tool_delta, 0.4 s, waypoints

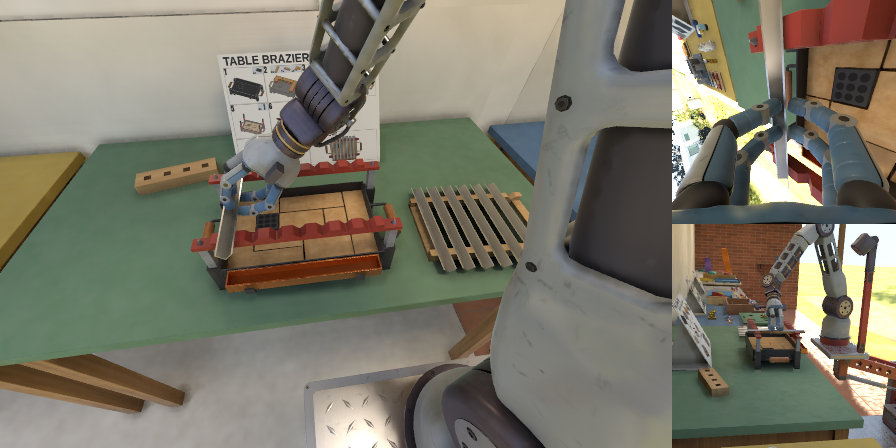R -183 348 360, -70 71 -9, 71 70 8, 6, tips 18 -10 145, 18 12 145, -18 13 145, -18 -9 146. Base. Camera 503, 0 76 65, 100 0 0

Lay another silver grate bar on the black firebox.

R500500500500500500505t500496501i500501501m500500501r500497501 B500500500
